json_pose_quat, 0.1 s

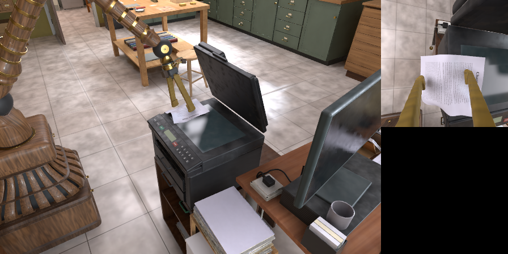R 859 -386 836, 17 -24 -95, 14 -95 27, 137. Camera 311 -1480 1585, 38 71 -59, 87 -49 -3
{"arm": {"position": [0.859, -0.386, 0.836], "rotation": [0.130, 0.985, 0.079, 0.076], "gripper": 0.137}}

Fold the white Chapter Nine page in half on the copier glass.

{"arm": {"position": [0.862, -0.387, 0.833], "rotation": [0.100, 0.989, 0.055, 0.092], "gripper": 0.136}}
